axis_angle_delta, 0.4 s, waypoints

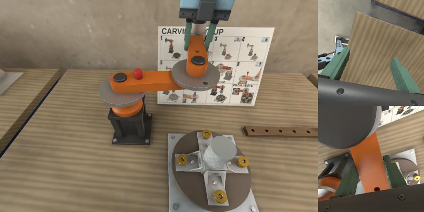R 590 -105 277, 0 0 -100, -16 -99 0, 43. L 267 484 206, 0 0 -100, 100 6 0, 72. Base. Head 0 50. Camera 210 0 468, 64 0 -77, 0 -100 0

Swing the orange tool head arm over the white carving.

right position: -0.8 -2.6 0.0; rotation: 0.00 0.00 -1.00 17.3; gripper: 3.3
left position: 0.0 0.0 0.0; rotation: 0.94 -0.34 -0.01 0.3
base: 0.0 0.0 0.0
head: 0.1 0.0
